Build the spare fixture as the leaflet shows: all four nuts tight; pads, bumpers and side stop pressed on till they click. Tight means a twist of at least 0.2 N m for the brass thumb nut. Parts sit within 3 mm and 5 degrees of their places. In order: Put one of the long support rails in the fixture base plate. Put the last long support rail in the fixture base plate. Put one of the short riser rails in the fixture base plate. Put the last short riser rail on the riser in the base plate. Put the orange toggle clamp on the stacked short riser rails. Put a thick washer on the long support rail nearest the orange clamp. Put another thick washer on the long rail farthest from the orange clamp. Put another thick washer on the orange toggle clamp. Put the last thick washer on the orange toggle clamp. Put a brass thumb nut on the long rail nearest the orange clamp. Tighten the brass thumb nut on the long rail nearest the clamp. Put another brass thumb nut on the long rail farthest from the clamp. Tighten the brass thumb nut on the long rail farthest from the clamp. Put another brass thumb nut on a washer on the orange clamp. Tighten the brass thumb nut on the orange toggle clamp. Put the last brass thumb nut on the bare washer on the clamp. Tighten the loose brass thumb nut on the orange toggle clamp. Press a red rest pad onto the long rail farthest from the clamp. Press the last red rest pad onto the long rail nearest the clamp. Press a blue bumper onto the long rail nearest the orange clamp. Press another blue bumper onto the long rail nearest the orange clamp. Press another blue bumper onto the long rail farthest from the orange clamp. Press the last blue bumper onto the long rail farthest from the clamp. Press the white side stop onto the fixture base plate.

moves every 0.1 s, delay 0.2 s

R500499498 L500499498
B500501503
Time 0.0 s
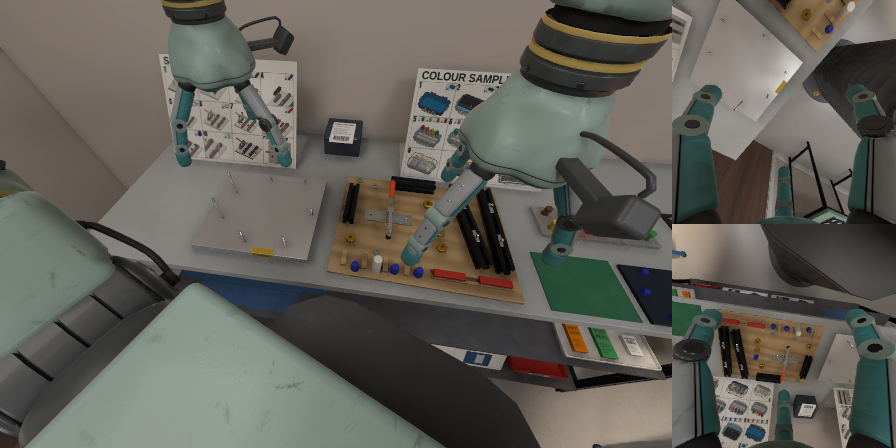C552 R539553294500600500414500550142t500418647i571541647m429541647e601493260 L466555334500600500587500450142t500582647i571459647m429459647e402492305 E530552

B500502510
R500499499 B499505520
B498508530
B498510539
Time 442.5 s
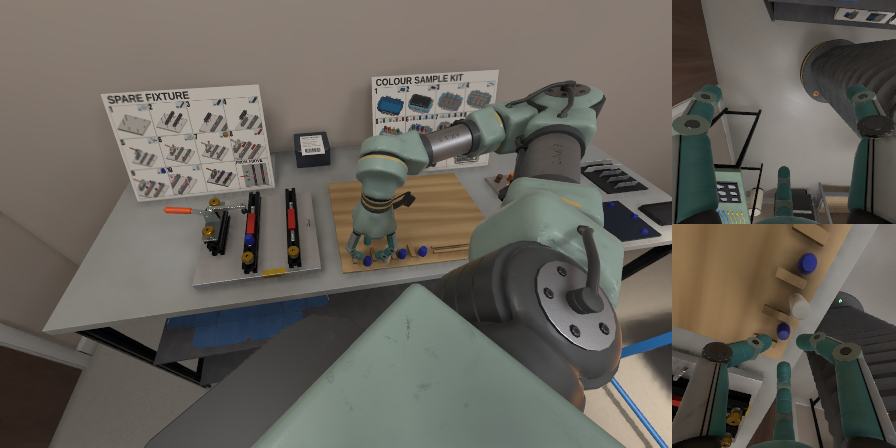C549 R521620336500600500502500400034t500475646i521512647m478512646e589548347 L393556226500600500573500568142t500582647i571459647m429459647e401493156 E457549

R501516500
R501513499
R501508499
R501505499
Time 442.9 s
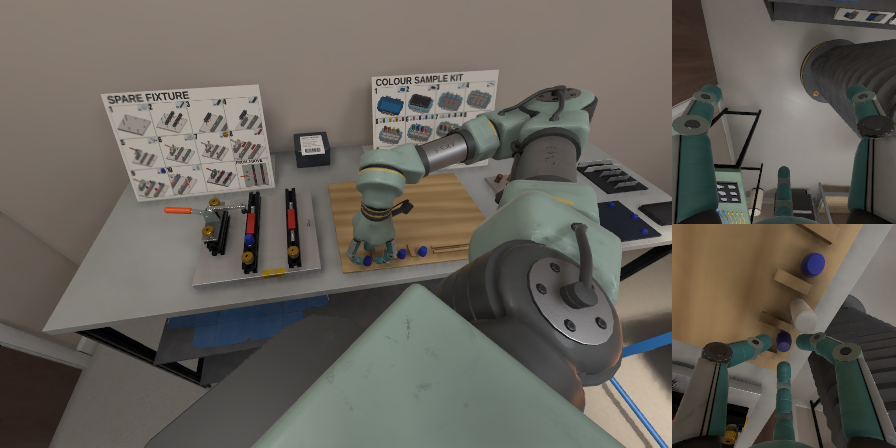C549 R522627336500600499502499400034t500475646i521512647m478512646e588549347 L393556226500600500573500568142t500582647i571459647m429459647e401493156 E457549

R500502499
hold
hold
Rt500504500i496498500m503498500
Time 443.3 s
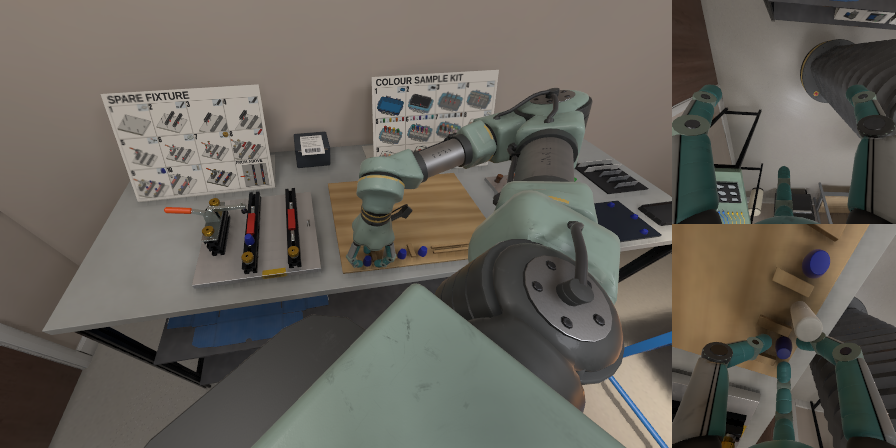C549 R522629336500600499502499400034t500475646i521512647m478512646e588550347 L393556226500600500573500568142t500582647i571459647m429459647e401493156 E457549

Rt500505500i496497500m504498500
Rt500505500i495497500m504498500
Rt500505500i495497500m504498500
Rt500505500i495497500m504498500
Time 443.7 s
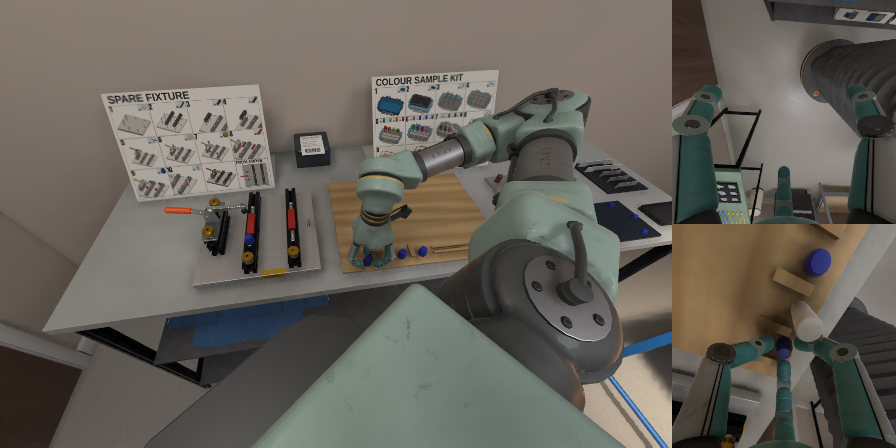C549 R522629336500600500502500400025t500480646i518510647m481511647e588550348 L393556226500600500573500568142t500582647i571459647m429459647e401493156 E457549

Rt500505500i495497500m504498500
Rt500505500i495497500m504498500
Rt500501500i498499499m501499500
Rt500506497i491495495m508495496
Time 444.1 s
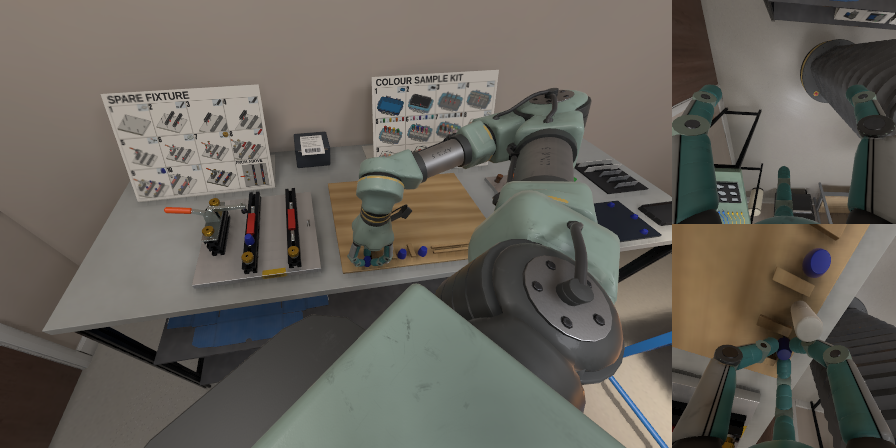C549 R522629336500600500502500400017t500485647i514508647m485509647e588550348 L393556226500600500573500568142t500582647i571459647m429459647e401493156 E457549

Rt500511494i485491490m515491491
Rt500515492i481489488m519489488
hold
hold
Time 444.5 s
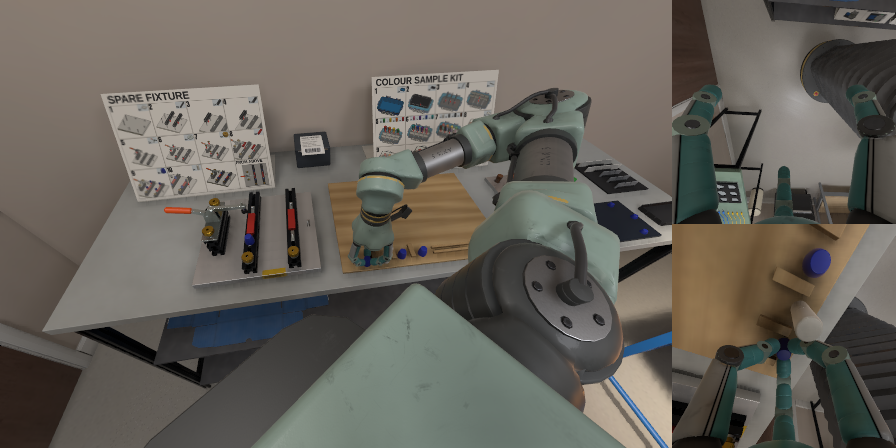C549 R522629336500600500502499400013t500486646i512507646m486508646e588550348 L393556226500600500573500568142t500582647i571459647m429459647e401493156 E457549

R501496499i483491489
R501493499
R500488499
R500484499
R500481499
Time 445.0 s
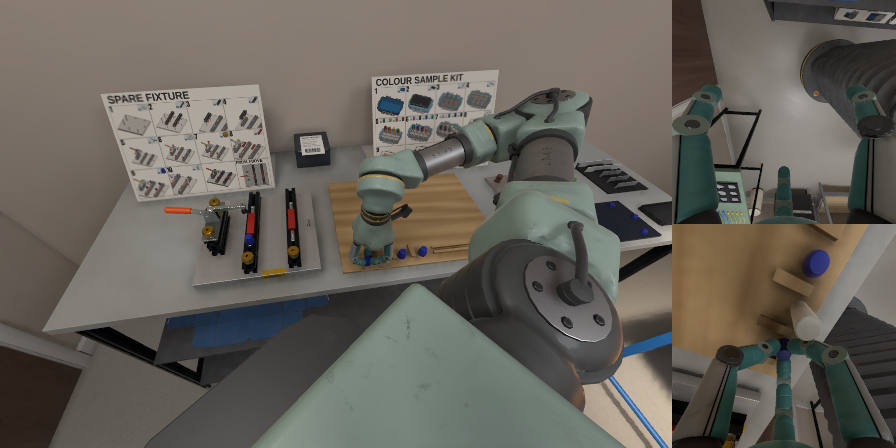C549 R522628336500600500502500400013t500486646i511506646m486508646e588550347 L393556226500600500573500568142t500582647i571459647m429459647e401493156 E457549

R501480499
R501483499
R501487499
R501492499
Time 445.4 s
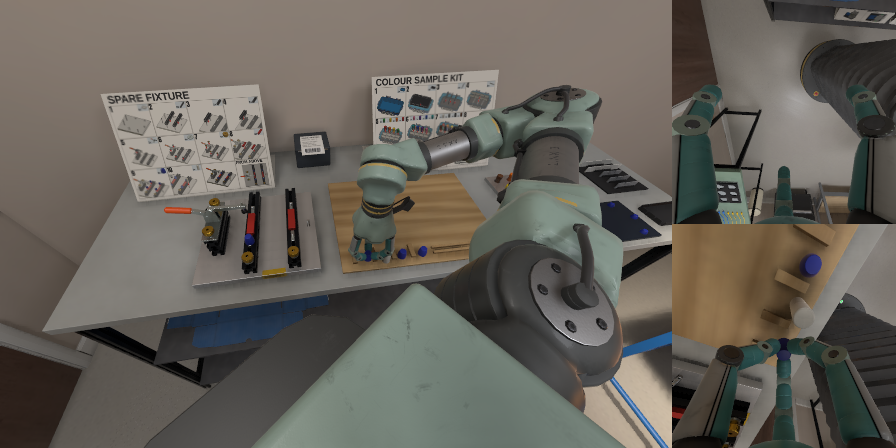C549 R522622336500600500502500400013t500486646i511506646m486508646e590548346 L393556226500600500573500568142t500582647i571459647m429459647e401493156 E457549

hold
hold
hold
R494491502
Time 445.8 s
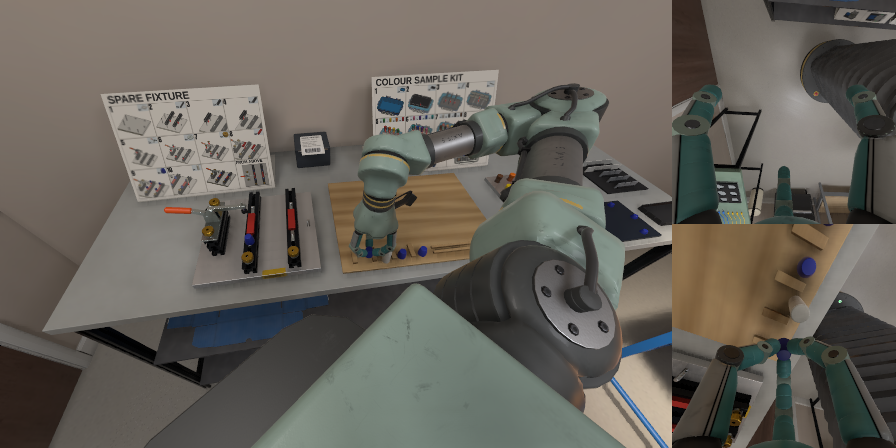C549 R522619336500600499502499400013t500486646i511506646m486508646e590548346 L393556226500600500573500568142t500582647i571459647m429459647e401493156 E457549

R487483505
R474477511
R464477516500499500500
R454477522
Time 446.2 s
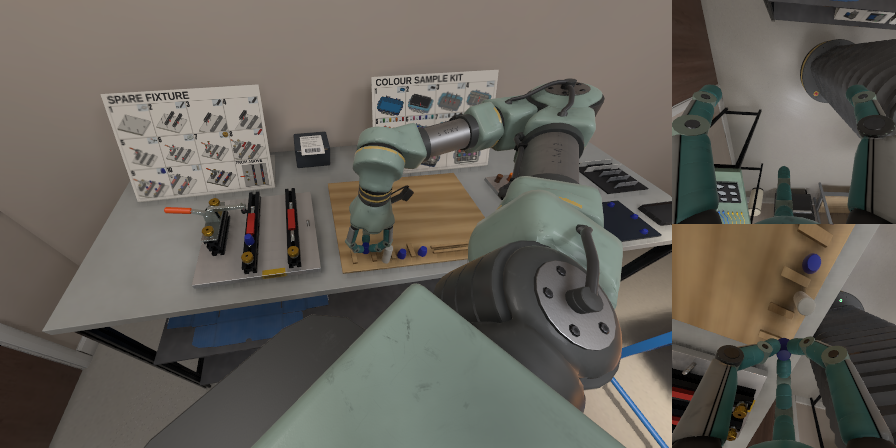C549 R517615338500600500502500400013t500486646i511506646m486508646e586545349 L393556226500600500573500568142t500582647i571459647m429459647e401493156 E457549

R448479525e449479521
R444481526500499501500e444478518
R442483527
R442486527501499501500
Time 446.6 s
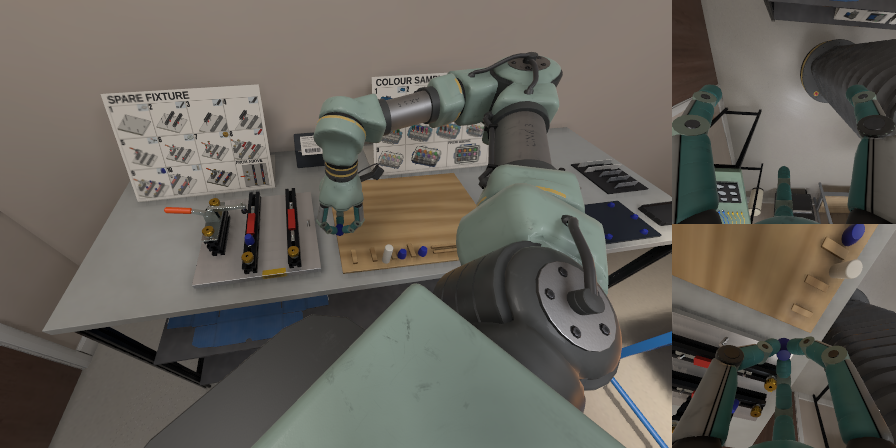C549 R499607347500600499503499400013t500486646i511506646m486508646e568538356 L393556226500600500573500568142t500582647i571459647m429459647e401493156 E457549

R442488527501499500500i483492490
R442490528
R442491528
R442495528500499501500
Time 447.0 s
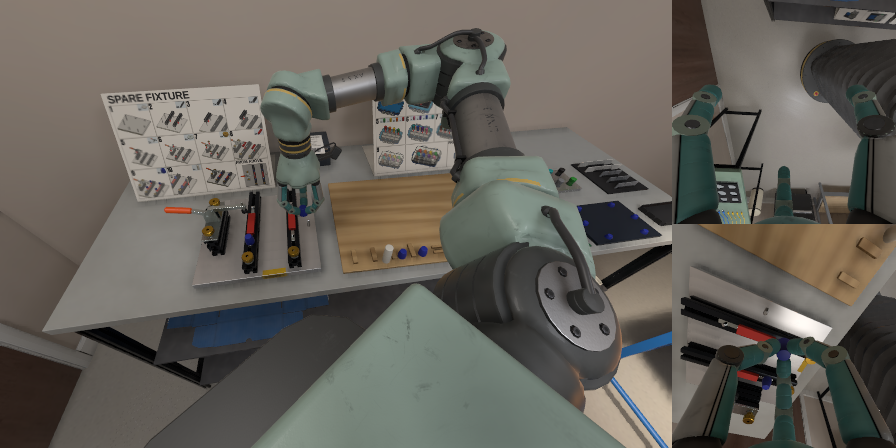C549 R480603356501600500505499400013t500486646i511506646m486508646e553534359 L393556226500600500573500568142t500582647i571459647m429459647e401493156 E457549

R443500527
R446505526501498501500
R451511523
R463518517
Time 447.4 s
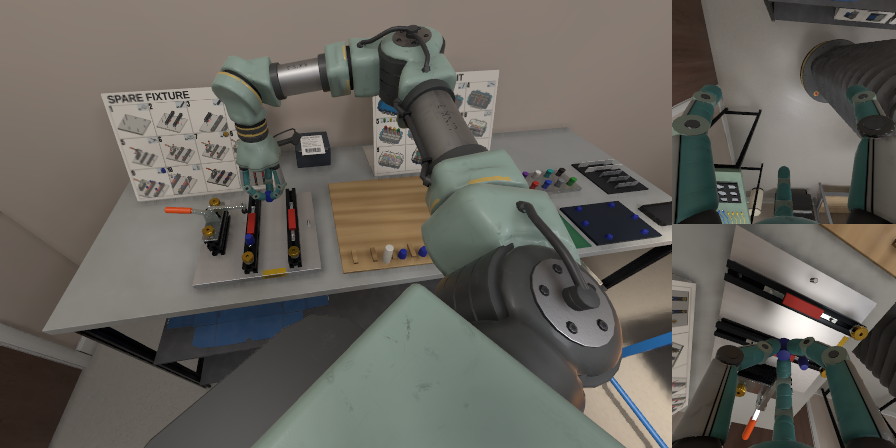C549 R456603368501600499506499400013t500487646i511507646m486508646e526533359 L393556226500600500573500568142t500582647i571459647m429459647e402493156 E457549

R476524511
R490524505
R497519502i484492491m519489488
R501510500
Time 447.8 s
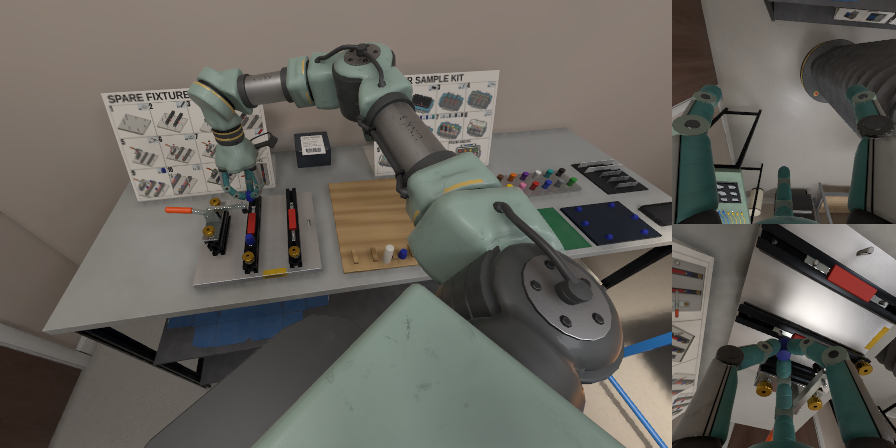C549 R446611373501600499507499400013t500487646i511507646m486508646e514539357 L393556226500600500573500568142t500582647i571459647m429459647e402493156 E457549

hold
R502500500
hold
hold
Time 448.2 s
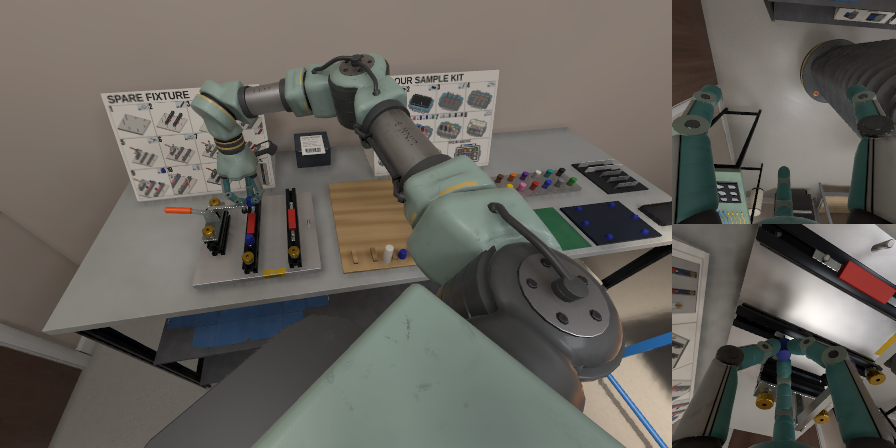C549 R445614373500600500507500400013t500487646i511507646m486508646e513541357 L393556226500600500573500568142t500582647i571459647m429459647e402493155 E457549

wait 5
R502501500
R502503500
R502506500
R501507499
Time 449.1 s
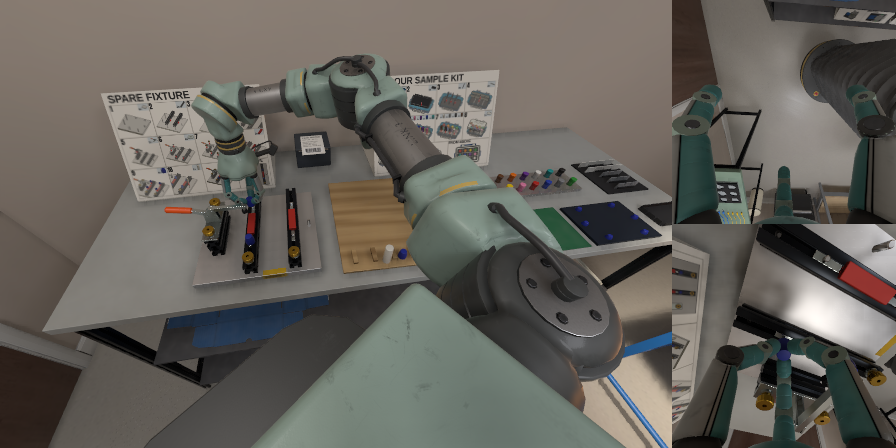C549 R445614373500600500507500400013t500487646i511507646m486508646e513541357 L393556226500600500573500568142t500582647i571459647m429459647e402493156 E457549

R501507499
R501506499
R502503500
hold
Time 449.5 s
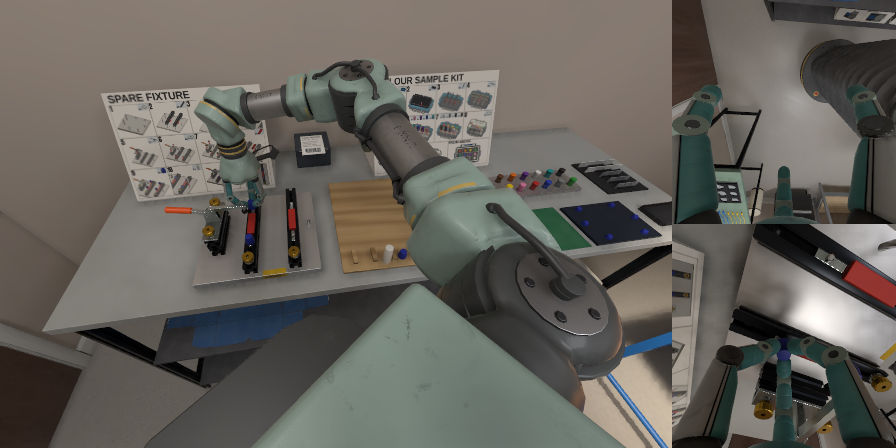C549 R445617373500600500507500400013t500487646i511507646m486508646e513543357 L393556226500600500573500568142t500582647i571459647m429459647e402493156 E457549

hold
R501499499
Rt499509495i490495495m514491492
Rt499509495
Rt499509495
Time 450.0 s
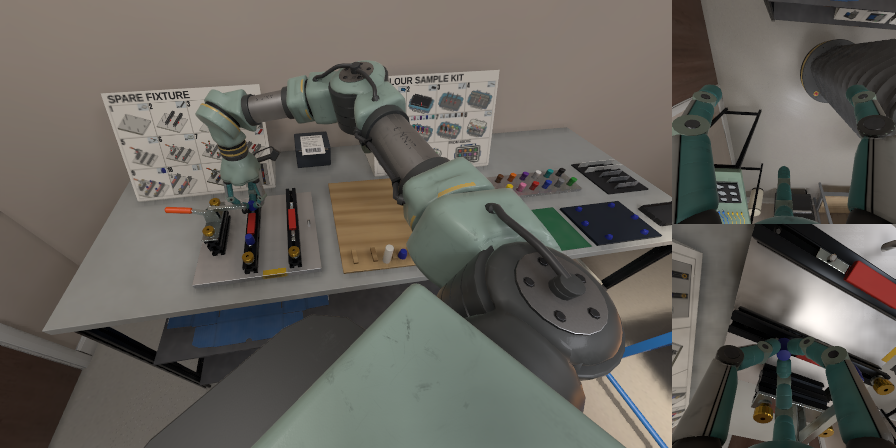C549 R445618373500600500507500400013t500487646i511507646m486508646e513544357 L393556226500600500573500568142t500582647i571459647m429459647e402493156 E457549

R501500500t499510495
R501503500
R501505499
R502506499
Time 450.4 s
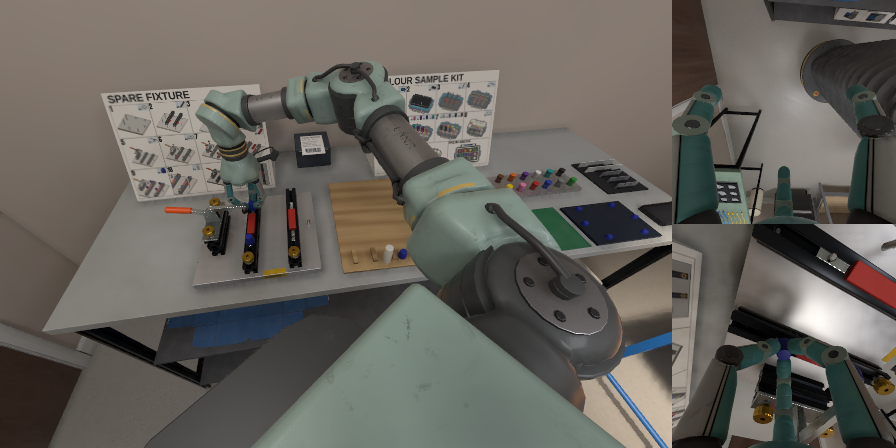C549 R445618373500600500507500400013t500486646i512507646m486508646e513544357 L393556226500600500573500568142t500582647i571459647m429459647e402493156 E457549

R502505499t499510495i489495494m515490491
Rt499512494i486494493m516489490
Rt499513493i485493492m518488489
Rt499514493i484492491m519488488
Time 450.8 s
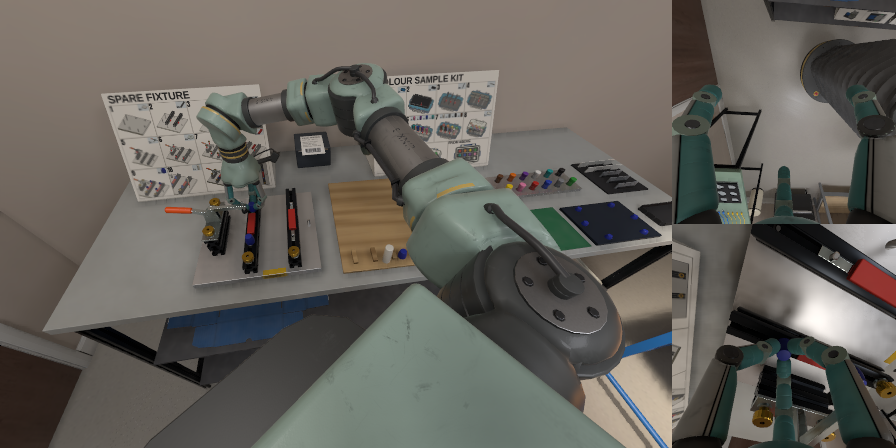C549 R445619374500600500507500400013t500486646i512507646m486508646e513545358 L393556226500600500573500568142t500582647i571459647m429459647e402493156 E457549

Rt499514493
Rt499514493
R502503500
R502501499
R502499499
R502497499
R502496500
Rt499512494i487494493m516489490
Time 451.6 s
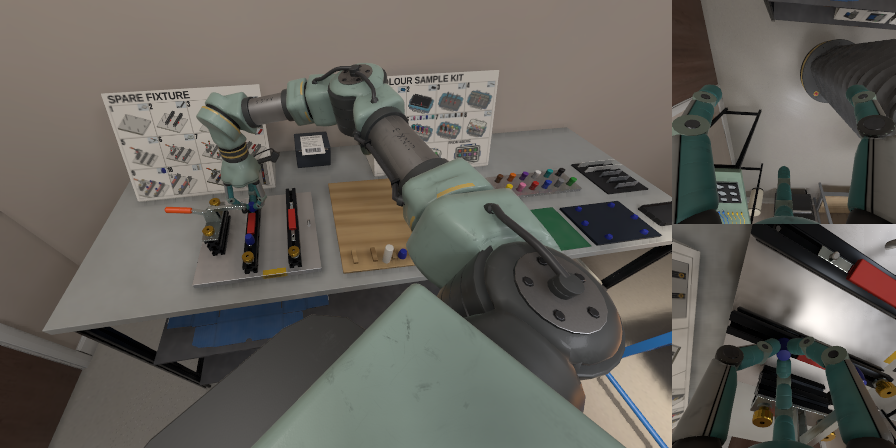C549 R445619373500600500507500400013t500486646i511506646m486508646e513544357 L393556226500600500573500568142t500582647i571459647m429459647e402493156 E457549

Rt499510495i490495495m515490491
R502497499t499511494i487494493m517489489
Rt499513493i485493492m518488488
Rt499514493i484492491m519488488
Rt499507497i492496496m510494495
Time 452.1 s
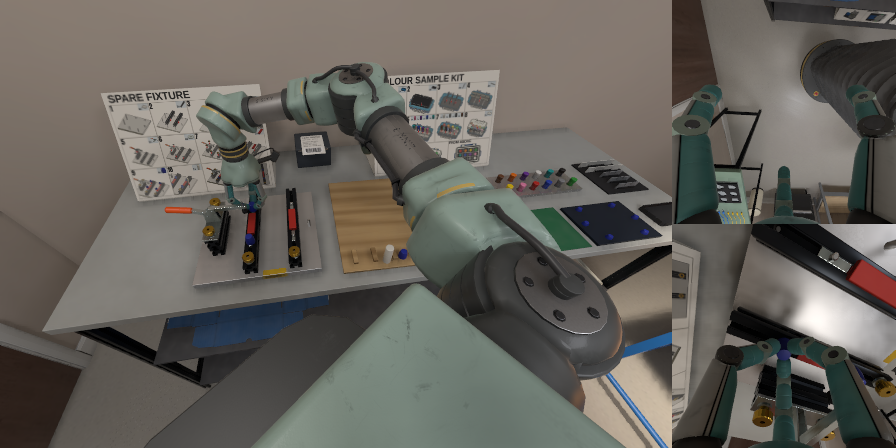C549 R446619373500600500507500400013t500486646i511507646m486508646e513544357 L393556226500600500573500568142t500582647i571459647m429459647e402493155 E457549

Rt500499500i501500500m501500500
R502493500t500498500i502501500m499501500
R502484500500499500500t500498500i503502500m498501500
R507473498500498500500t500497500i503502500m497501499
R516464495500497500500t500494500i507504500m495503500
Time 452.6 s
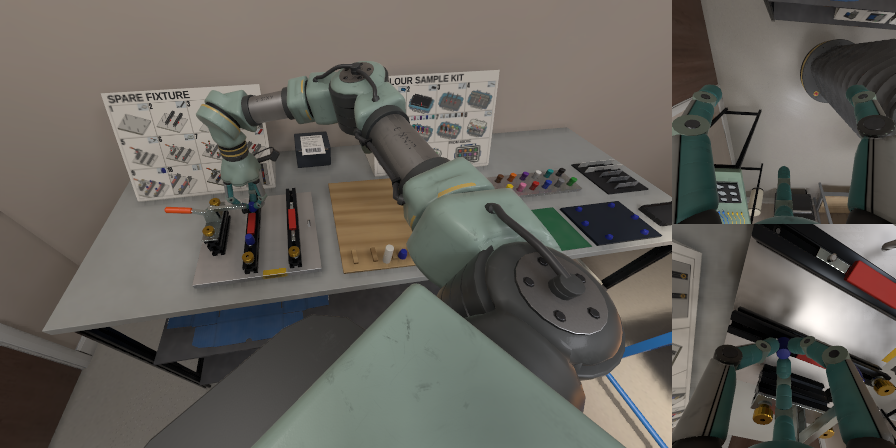C549 R446616373500600500507500400017t500484646i513507646m484509647e514543357 L393556226500600500573500568142t500582647i571459647m429459647e402493155 E457549

R530463491500496500500t500494500m497502500
R544466488500495500500
R556474485499495500500t500496500i504502500m498501500
R562482484499494500500
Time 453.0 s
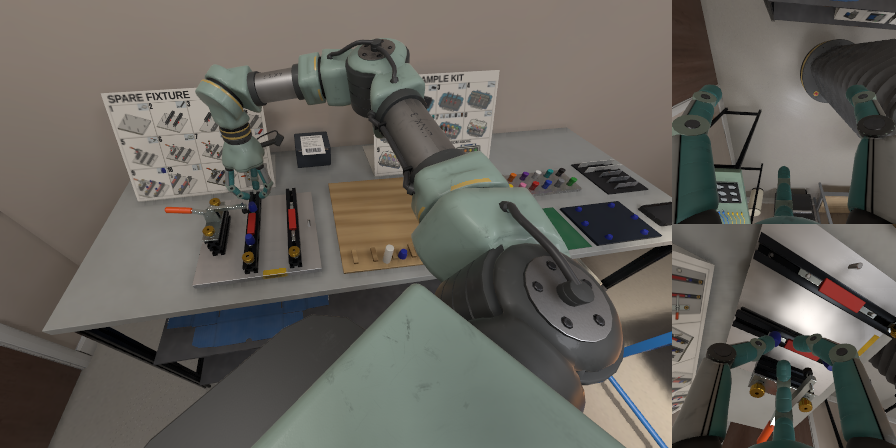C549 R455604371500600500512500401029t500478646i519511646m480511647e524534359 L393556226500600500573500568142t500582647i571459647m429459647e402493155 E457549

R564490483499494500500
R564496483499494499500m499501500e559497497
R564499483500495499500e560499493
R563502482500495499500
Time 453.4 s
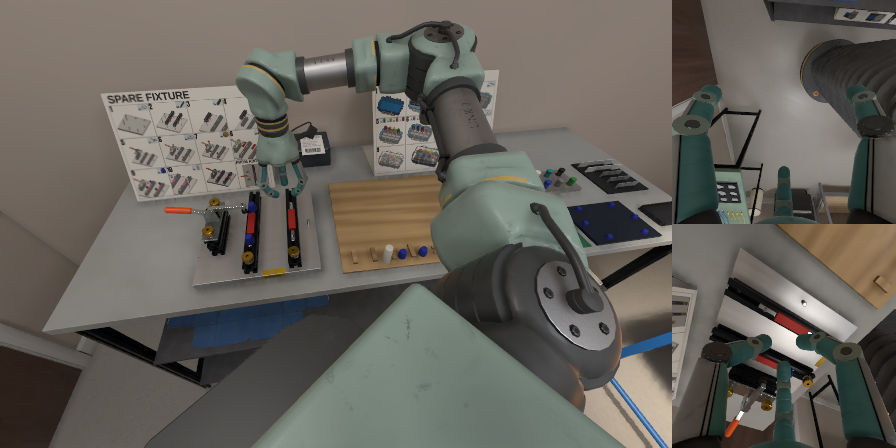C549 R477599365499600500519500402034t500475646i522512646m478512647e547532359 L393556226500600500573500568142t500582647i571459647m429459647e401493156 E457549

R564504481500495500500
R564505481499494500500
R565506481499495499500
R564508482499495499500
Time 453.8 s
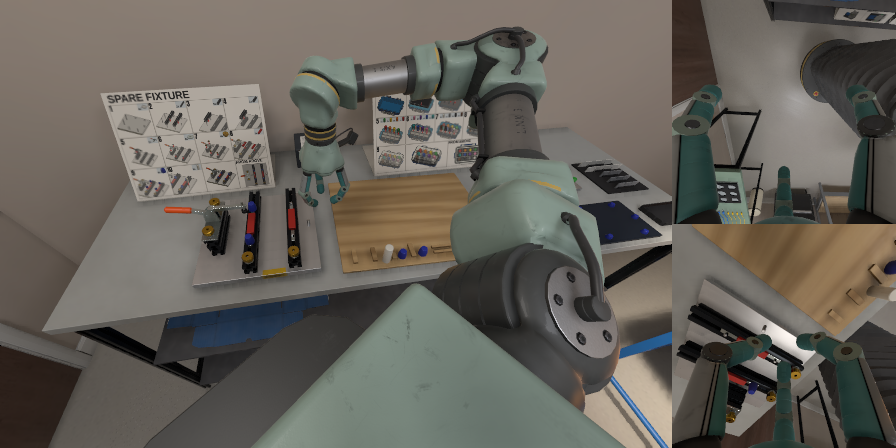C549 R500601359499600500526501403034t500475646i522512646m478513647e571534354 L393556226500600500573500568142t500582647i571459647m429459647e401493156 E457549

R562510482500495499500
R561512483500494499500
R561513483500494499500
R562514483500495500500
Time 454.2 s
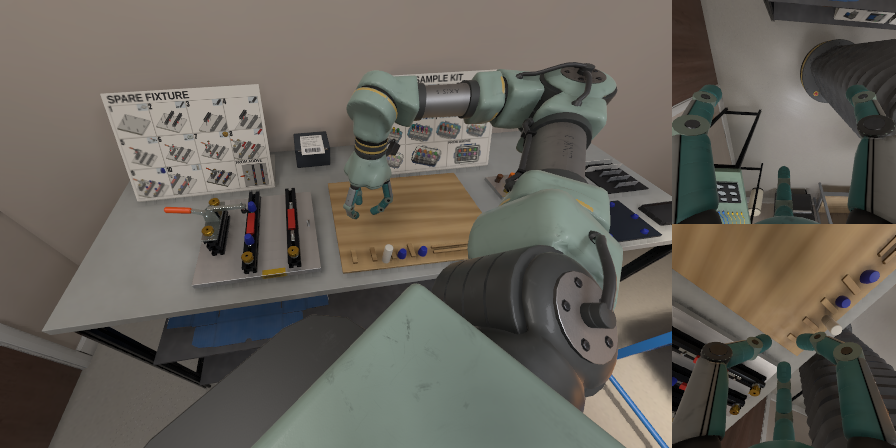C549 R520604353499600500531500405034t500475646i522512646m478513647e588541347 L393555226500600500573500568142t500582647i571459647m429459647e401493156 E457549

R560516483500495500500
R555517484500495499500e540536449
R547517486500495499500e529530454
R539517488500496499500
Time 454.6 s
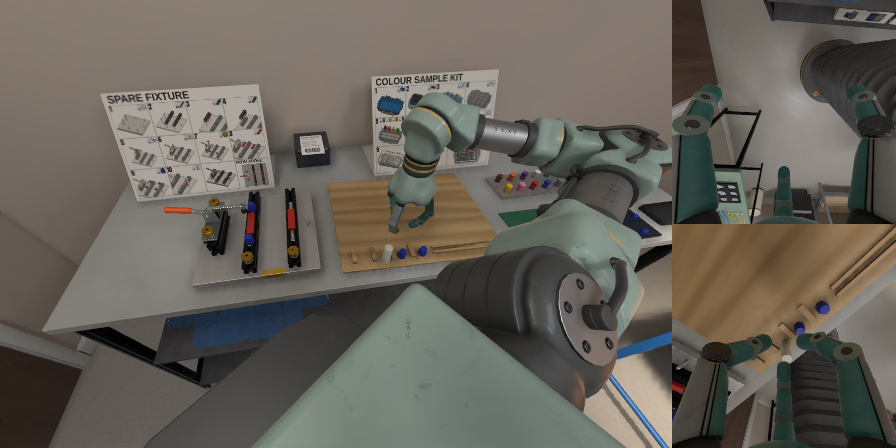C549 R542610348499600500538500407034t500475646i522512646m478513647e608556330 L393555226500600500573500568142t500582647i571459647m429459647e401493156 E457549

R529516491500496499500
R519515494500497499500
R510511496500497499500
R505506498
